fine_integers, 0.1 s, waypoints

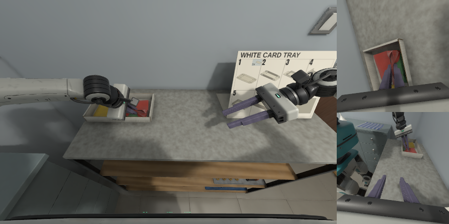R 416 -227 1010, 1 79 -61, 100 -1 -1, 50. L 529 170 928, 47 -10 -88, -87 9 -48, 8. Base. Head 0 49. Camera 148 0 1351, 66 0 -75, 0 -100 0
41647,-22656,100977,-16905,-16607,-8193,4971,52859,16956,92803,-18520,20779,-5772,815,0,0,0,-5,8484

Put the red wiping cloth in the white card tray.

41650,-22632,100959,-16988,-16694,-8104,4971,52884,16951,92711,-18520,20779,-5763,1032,-13,0,-1,-89,8464
